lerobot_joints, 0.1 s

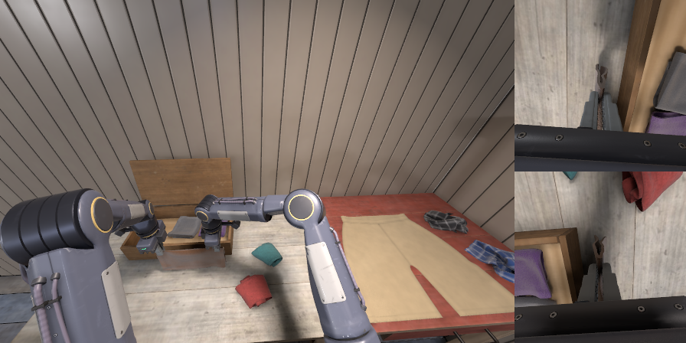R joints -19 67 36 71 -51 72 -23, 476 124 155, 0 0 -100, -100 1 0, 6. L joints -9 35 -34 94 0 48 -110, 477 347 154, 1 0 -100, 100 -1 1, 6. Torso joints 563. Base. Camera 62 -5 796, 83 -6 -56, -8 -100 0
{"right_j1.pos": -19.3, "right_j2.pos": 67.1, "right_j3.pos": 35.6, "right_j4.pos": 71.1, "right_j5.pos": -51.4, "right_j6.pos": 72.3, "right_j7.pos": -23.1, "right_grip.pos": 6, "left_j1.pos": -8.6, "left_j2.pos": 35.0, "left_j3.pos": -34.2, "left_j4.pos": 94.4, "left_j5.pos": 0.3, "left_j6.pos": 48.3, "left_j7.pos": -109.8, "left_grip.pos": 5, "t1.pos": 563.4, "forward.pos": 0.0, "left.pos": 0.0, "turn_left.pos": 0.0}

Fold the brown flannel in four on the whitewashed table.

{"right_j1.pos": -19.3, "right_j2.pos": 67.1, "right_j3.pos": 35.6, "right_j4.pos": 71.2, "right_j5.pos": -51.4, "right_j6.pos": 72.3, "right_j7.pos": -23.1, "right_grip.pos": 7, "left_j1.pos": -8.6, "left_j2.pos": 35.0, "left_j3.pos": -34.2, "left_j4.pos": 94.4, "left_j5.pos": 0.3, "left_j6.pos": 48.3, "left_j7.pos": -109.8, "left_grip.pos": 6, "t1.pos": 563.4, "forward.pos": 0.0, "left.pos": -0.1, "turn_left.pos": 0.0}
